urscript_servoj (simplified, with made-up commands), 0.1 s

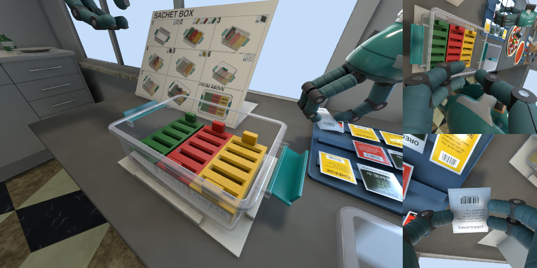R joints 111 57 -117 104 -78 38 135, 489 -137 72, 19 22 -96, -30 94 16, 39, tips 0 -28 129, 12 28 131, -12 28 131. L joints 61 77 -38 98 -48 80 -64, 423 212 235, -10 -72 -68, -10 -67 73, 12, tips 0 15 145, 12 -14 147, -12 -14 146. Torso joints 486. Base. Head 15 35. Camera 193 23 210, 79 21 -58, 26 -97 0
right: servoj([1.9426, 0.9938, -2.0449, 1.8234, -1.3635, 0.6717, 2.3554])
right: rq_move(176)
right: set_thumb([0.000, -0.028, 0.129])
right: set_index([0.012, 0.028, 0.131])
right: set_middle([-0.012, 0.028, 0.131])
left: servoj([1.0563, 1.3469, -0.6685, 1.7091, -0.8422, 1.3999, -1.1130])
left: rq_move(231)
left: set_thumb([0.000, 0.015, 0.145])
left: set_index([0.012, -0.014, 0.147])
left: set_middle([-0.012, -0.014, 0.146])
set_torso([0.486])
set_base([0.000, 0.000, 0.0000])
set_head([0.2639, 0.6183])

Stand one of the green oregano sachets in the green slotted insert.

right: servoj([1.9320, 1.0545, -2.0141, 1.9002, -1.3879, 0.5691, 2.1291])
right: rq_move(207)
right: set_thumb([0.000, -0.025, 0.128])
right: set_index([0.012, 0.026, 0.130])
right: set_middle([-0.012, 0.026, 0.130])
left: servoj([1.0803, 1.3025, -0.6906, 1.7275, -0.8783, 1.3653, -1.0689])
left: set_thumb([0.000, 0.015, 0.146])
set_base([0.000, 0.000, -0.0001])
set_head([0.2647, 0.6153])
